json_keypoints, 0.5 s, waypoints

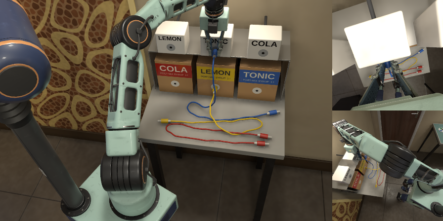R 655 92 1105, 8 3 -100, 39 -92 0, 19. Base. Camera -242 -425 1960, 49 44 -75, 58 -81 -10
{"arm": {"points": [645.5, 88.4, 1224.8, 647.4, 110.1, 1105.2, 662.4, 74.3, 1105.3]}, "base": [0.0, 0.0, 0.000]}

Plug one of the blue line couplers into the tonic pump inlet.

{"arm": {"points": [657.9, 93.8, 1225.9, 665.0, 107.6, 1106.5, 672.7, 89.2, 1106.5]}, "base": [-0.1, 0.0, 0.000]}
